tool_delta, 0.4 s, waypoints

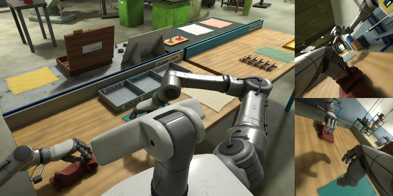R -24 642 692, 0 100 0, -98 0 22, 59, tips 12 13 134, 25 88 136, 7 88 135, -12 89 131. L -259 699 567, 53 80 29, -70 60 -38, 2, tips 17 -40 136, 27 -57 136, 8 -59 137, -11 -52 132. Base. Camera 755, -1 58 82, 100 1 0

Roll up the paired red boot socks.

R499499500500500500499t500500500i500500500m500500500r500500500 L501503500501499498498t502483494i497510497m499507497r500500500 B500500500
